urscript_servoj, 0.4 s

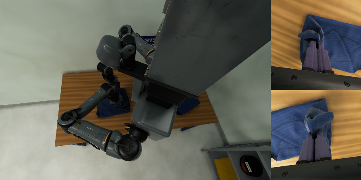R joints 92 33 -120 112 -72 -1 40, 357 -205 232, -18 -13 -98, -78 -58 22, 7. L joints 79 5 -107 111 -67 -8 140, 247 -60 232, -18 -13 -97, 78 58 -22, 4. Torso joints 609. Base. Camera 55 273 1271, 10 -44 -89, -93 -37 8
servoj([1.6053, 0.5830, -2.0912, 1.9575, -1.2583, -0.0096, 0.7045]) # right
rq_move(236) # right
servoj([1.3861, 0.0825, -1.8676, 1.9346, -1.1631, -0.1421, 2.4494]) # left
rq_move(244) # left
set_torso([0.609])
set_base([0.000, 0.000, 0.0000])

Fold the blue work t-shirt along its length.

servoj([1.5451, 0.4297, -2.0889, 1.7221, -1.2656, 0.0597, 0.6392]) # right
rq_move(235) # right
servoj([1.3564, 0.1863, -1.8981, 1.8553, -1.0955, -0.1013, 2.2596]) # left
rq_move(255) # left
